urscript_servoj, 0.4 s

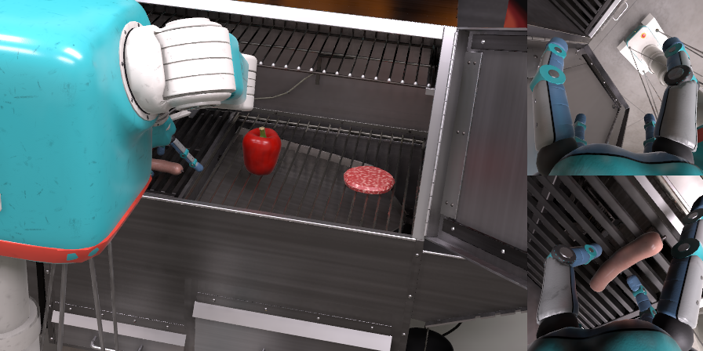R joints 66 11 -78 47 59 -56 -122, 591 -50 264, 34 8 -94, -94 4 -34, 49, tips 0 -30 123, 94 0 111, 0 32 123, -96 0 108. L joints 87 38 -66 103 -85 96 -8, 411 83 544, 0 0 -100, 0 -100 0, 126, tips 0 73 123, 73 0 123, 0 -73 123, -73 0 123. Torso joints 597. Camera -953 -557 1079, 87 16 -46, 21 -98 6
servoj([1.1606, 0.1929, -1.3560, 0.8262, 1.0335, -0.9713, -2.1302]) # right
rq_move(156) # right
set_thumb([0.000, -0.030, 0.123]) # right
set_index([0.094, 0.000, 0.111]) # right
set_middle([0.000, 0.032, 0.123]) # right
set_ring([-0.096, 0.000, 0.108]) # right
servoj([1.5182, 0.6691, -1.1481, 1.7907, -1.4856, 1.6785, -0.1401]) # left
rq_move(0) # left
set_thumb([0.000, 0.073, 0.123]) # left
set_index([0.073, 0.000, 0.123]) # left
set_middle([0.000, -0.073, 0.123]) # left
set_ring([-0.073, 0.000, 0.123]) # left
set_torso([0.597])

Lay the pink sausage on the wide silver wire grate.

servoj([1.1530, 0.1811, -1.3578, 0.8034, 1.0305, -0.9574, -2.1381]) # right
rq_move(243) # right
set_thumb([0.000, -0.010, 0.123]) # right
set_index([0.096, 0.000, 0.108]) # right
set_middle([0.000, 0.013, 0.123]) # right
set_ring([-0.097, 0.000, 0.108]) # right
servoj([1.5175, 0.6686, -1.1487, 1.7899, -1.4865, 1.6779, -0.1407]) # left
